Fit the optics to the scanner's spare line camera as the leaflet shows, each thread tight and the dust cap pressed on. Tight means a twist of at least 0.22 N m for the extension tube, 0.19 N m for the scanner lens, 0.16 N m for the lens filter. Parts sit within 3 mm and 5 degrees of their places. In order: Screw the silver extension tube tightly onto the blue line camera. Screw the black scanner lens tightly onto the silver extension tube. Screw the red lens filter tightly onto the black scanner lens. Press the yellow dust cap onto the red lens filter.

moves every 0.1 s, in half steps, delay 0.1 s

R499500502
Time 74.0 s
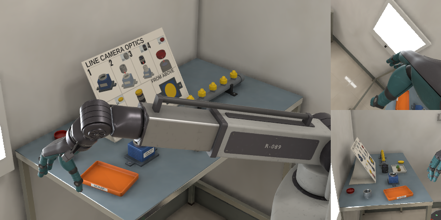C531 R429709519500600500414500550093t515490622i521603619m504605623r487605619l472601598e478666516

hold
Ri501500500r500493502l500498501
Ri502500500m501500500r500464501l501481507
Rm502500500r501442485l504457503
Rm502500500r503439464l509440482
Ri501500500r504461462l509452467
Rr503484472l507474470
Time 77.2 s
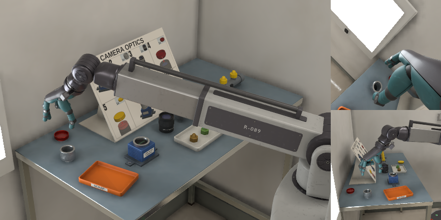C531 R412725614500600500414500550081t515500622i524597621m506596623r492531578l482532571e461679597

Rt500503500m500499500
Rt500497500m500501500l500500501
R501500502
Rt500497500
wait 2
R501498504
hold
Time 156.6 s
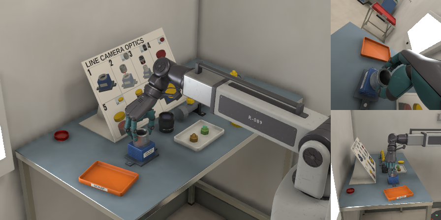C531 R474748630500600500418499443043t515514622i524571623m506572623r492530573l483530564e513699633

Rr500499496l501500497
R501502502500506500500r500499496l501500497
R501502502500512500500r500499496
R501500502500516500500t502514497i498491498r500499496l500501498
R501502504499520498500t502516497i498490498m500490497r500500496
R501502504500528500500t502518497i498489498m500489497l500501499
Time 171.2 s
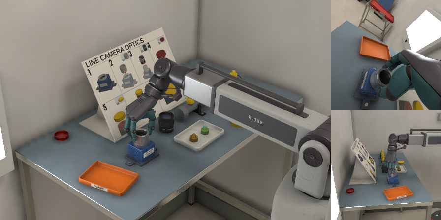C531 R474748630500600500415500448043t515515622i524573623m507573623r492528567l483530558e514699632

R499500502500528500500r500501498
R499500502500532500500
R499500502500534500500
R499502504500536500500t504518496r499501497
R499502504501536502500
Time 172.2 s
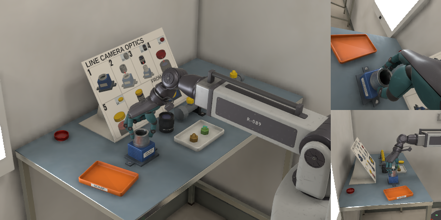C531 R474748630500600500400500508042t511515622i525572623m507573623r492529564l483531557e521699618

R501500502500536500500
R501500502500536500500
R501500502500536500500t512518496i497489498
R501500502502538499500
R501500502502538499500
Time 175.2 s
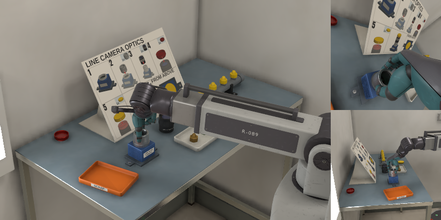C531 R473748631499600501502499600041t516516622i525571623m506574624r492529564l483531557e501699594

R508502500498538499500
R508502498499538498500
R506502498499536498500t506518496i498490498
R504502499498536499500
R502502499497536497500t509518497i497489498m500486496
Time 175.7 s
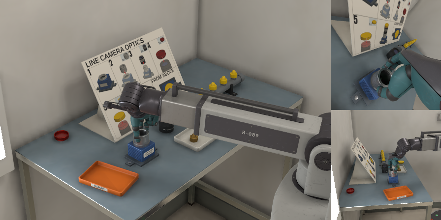C531 R474748631499600501535499594042t512516622i525572623m506574624r492529564l483531557e493699595

R502502499497538497500
R501502498498538499500t513518497i497488498
R499502498498536499500t515518496
R499502498498536499500
R499502498498530499500
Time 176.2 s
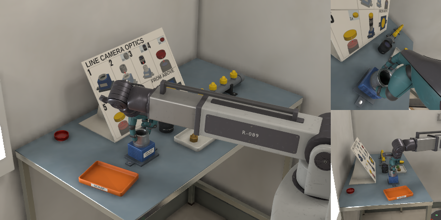C531 R474748631499600501563500578043t515515622i525572623m507573624r492529564l483531557e484699598

R501502498498524499500t507518496i497488498m499487496
R503502495498520499500t501517497m499486496
R503502495498516499500
R503502495498510499500
hold
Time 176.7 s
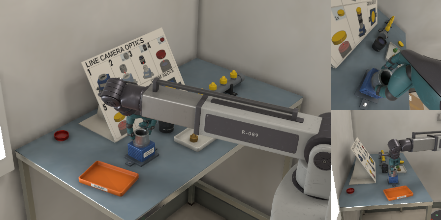C531 R474748632499600501576500565042t517516622i525570623m507574624r492529564l483531557e479699601

R504502493
hold
Rt503513498i498493499m499489497r500500499
Rt501505499i499497499m500496499l501500500
Rt499500500i500499500m500501500r499500500l499500500
Rt499499500i500499500r499500500l499500500
Ri500499500m500501500r500500499l500500501
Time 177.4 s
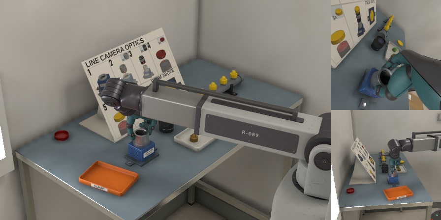C531 R475748631500600501576500564044t518515622i525573623m507575624r492529564l483531556e479699601

Rt499499500i499500500r501500500l501500500
Rt499497500i499502500m500503500
Rt498493499i499507499m499508499r500500503l500500502
Rt499492500i499514499m499511499r499501506l500499506
Rt499494500l500500510
Rt499498500i499507500l500501510
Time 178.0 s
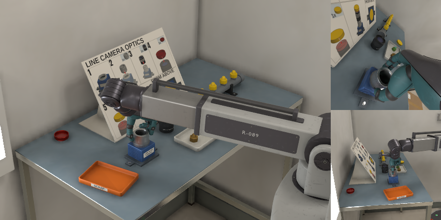C531 R475748631500600500577500564060t516508622i524581623m507583623r492529567l482531559e479699601

Rt499501500i500501500m500501500r500501503
Rt499503500r500501503l500502506
Rr500501503l501501504
Rr500501503
Rr500500502
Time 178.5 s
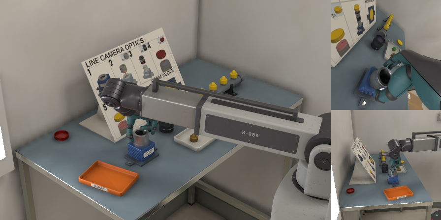C531 R475748631500600500577500564065t515508622i524587623m506587623r492531576l482532569e479699601

Rr500500502
R499498502t500499500i500501500m500501500
R499490502500498500500
R498482501500494500500
R498470501500490500500t500498500i500502500m500502500
R501462502500486500500i500501500m500501500
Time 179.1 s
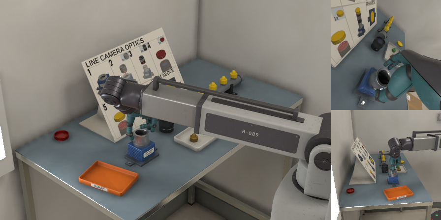C531 R474745631500600500575500567066t515507622i524588623m506588623r492531578l482532570e479697601

R504466507500476500500t501497500i500502500m500503500
R505472511500468500500t501499500i499500500m500501500
R509480518500466500500t500497500i500502500m500503500
R511486526500464500500t500499500i500501500m500501500
R514488529500464500500t500497500i500503500m500502500
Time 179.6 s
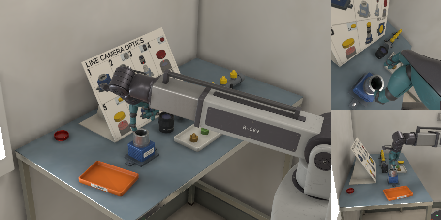C531 R476738633500600500557500582071t515505622i524590623m506591623r492531578l482532570e486690599

R517490533501466502500t500499500i500501500
R520492536501466502500t500498500i500502500m500502500
R518494539500464500500
R517496539502464499500
R517498539502466501500t500499500i500501500m500501500
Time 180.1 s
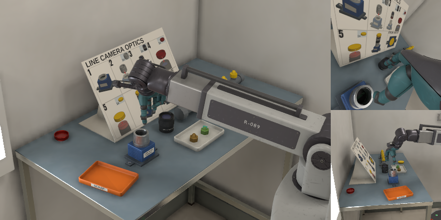C531 R481735643500600500522500597076t515502622i524593622m506593623r492531578l482532570e499688604

R518498539500466500500t500499500
R518500539500466500500t500499500m500501500
R519502542501466502500
R522506546501464502500t500499500i500501500m500501500
R521508548500464500500
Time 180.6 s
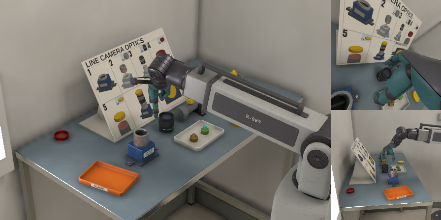C531 R486735654500600500488500599078t515501622i524594622m506594623r492531578l482532570e512688612

R519510549500466500500
R521514548501466502500
R522518546501466502500
R521520540500466500500
R517524535500466500500
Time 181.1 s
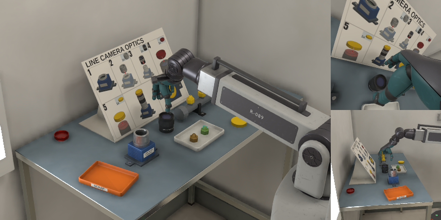C531 R492739666500600500456500590079t515500622i524595622m506595623r492531578l482532570e524691625

R515530527500472500500
R511534520500478500500
R507530513500484500500
R504522507501490502500
R501514504
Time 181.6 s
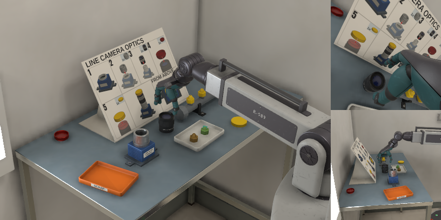C531 R495746672500600500437500578079t515500622i524595622m506595623r492531578l482532570e531697634

hold
hold
hold
R500520500t500503500i500499500m500499500
R500540500t500508500i500496501m500496500r500499498l501500499
R498546499t500502500i500498501m500498500r499500500l500501501
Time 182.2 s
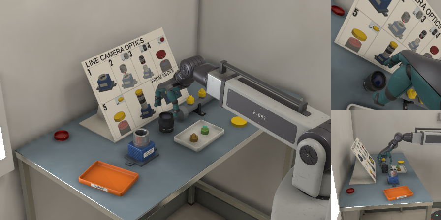C531 R495748672499600500436500577079t515500622i524595622m506595623r492531578l482532570e532700634

R498544499
R498528501
hold
R500500500l501500500
hold
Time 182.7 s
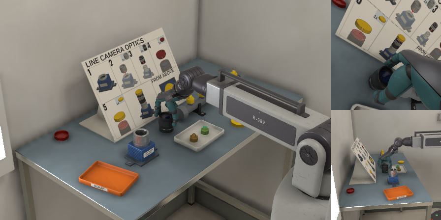C531 R495758672500600500436500577074t515503622i524592622m506592623r491532578l481533571e532707634

Ri500498500m500498500
Rt500504500i500495501m500495500
Rt500505500
Ri500494501m500495500
Rt500503500i500496500m500495500
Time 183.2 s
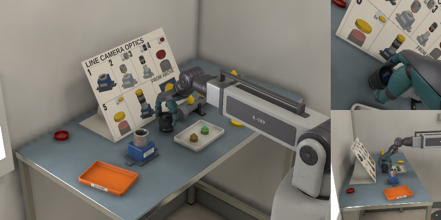C531 R495758672500600500436500577067t515506622i524588623m506588623r491532578l482532570e532707634

Rt500502500i500498500m500495500
Rt500502500i500499500m500495500
Rt500503500i500497500m500495500
Rt500504500i500497500m500495500
Rt500504500i500498500m500495500
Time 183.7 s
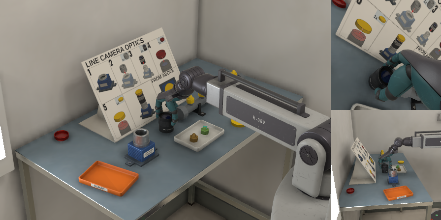C531 R495758672500600500436500577056t515511622i524583623m506581623r491532578l482532570e532707634

Rt500504500i500499500m500500499
Rt500503500i500499500
Rt500499500
hold
Ri500498500m500500501
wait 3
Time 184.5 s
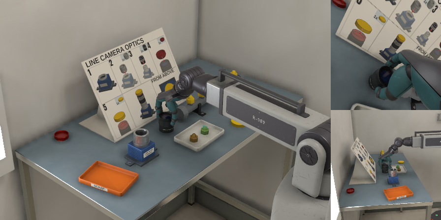C531 R495758672500600500436500577053t515512622i524580623m506581623r491532578l482532570e532707634

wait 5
Rt500505499i500502500m500497499
Rt501513498i500498500m500493499r501499496l501500498
Rt501519497i499494500m500490498l502499496
Rt501518497m500490498r500499496
Ri499494500m500489498r500499496l502499496
Rr500499496l501499496
Rr500499496l501499496
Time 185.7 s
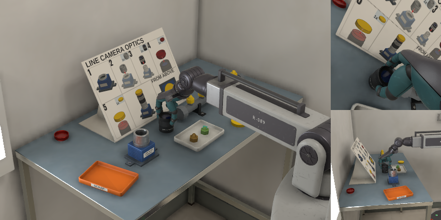C531 R495758672500600500436500577048t515516622i523579623m506579623r492530574l483531566e532707634

Rr500499496l501500496
Rr500499496l501500496
R499492502r500499496e499492498
R499476502r500499496l500500497e498476501
R500460500r500500496e500460500
R500448500e499450498
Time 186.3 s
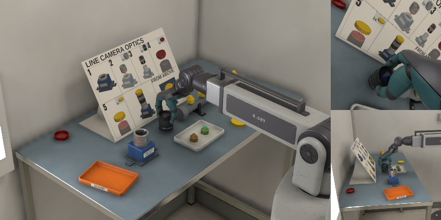C531 R495755672500600500436500577048t515516622i523579623m507579623r492529568l483530559e532705634

R498450501r500500497e498452501
R498458501e498458501
R500460500e500460500
R501462502e500462500
R499466502e498464501
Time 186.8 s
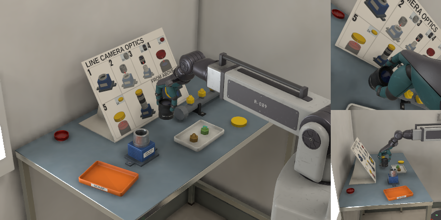C531 R495744672500600500436500577048t515516622i523579623m507579623r492528565l483530557e532692634

R498476501e498474501
hold
hold
hold
hold
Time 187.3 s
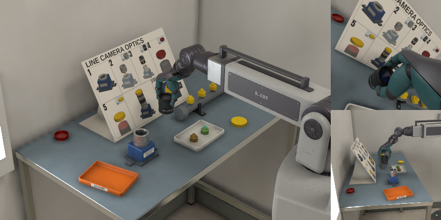C531 R495738672500600500436500577048t515516622i523579623m507579623r492528565l483530557e532687634

R498496499500496500500
R497492495500490500500
R496488491500484500500
R493484489500480500500
R492480484500474500500t500517496i500494499r500501498l501501500
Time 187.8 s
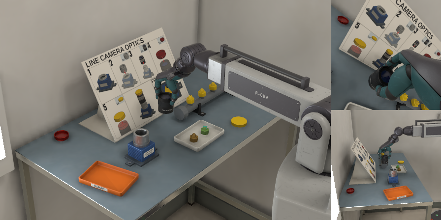C531 R495737670500600500431500572048t515516622i523579623m507579623r492528565l483530557e533686634

R491478480500470500500
R490478478500470500500
R488480478500468500500
R488482478498468501500
R488482478498468501500
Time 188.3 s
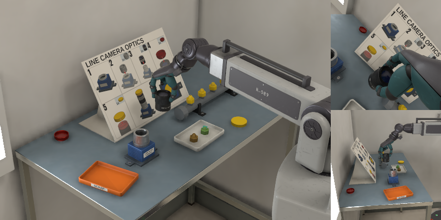C531 R492731665500600501414500550048t515516622i524579623m507580623r492529564l483531556e534682635

R488486476500468500500
R488490476500470500500
R486492477498470501500
R486496477498468501500
R488498476498468501500
